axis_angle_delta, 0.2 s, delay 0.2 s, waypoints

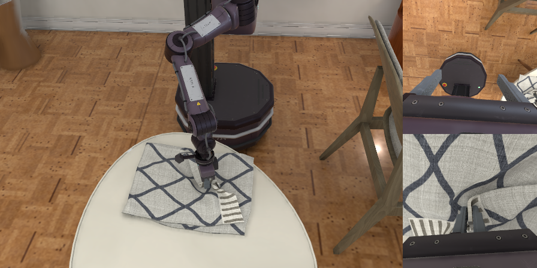R -23 -707 389, 3 -8 -100, -30 95 -9, 10. L 372 -49 875, 0 0 -100, 0 -100 0, 110. Camera 86 -1522 1489, -10 69 -71, 99 11 -3

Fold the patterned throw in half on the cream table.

right position: 0.1 0.0 0.0; rotation: 0.42 0.60 0.68 0.9; gripper: 0.5
left position: -0.1 0.0 0.0; rotation: -0.64 -0.76 0.10 0.1
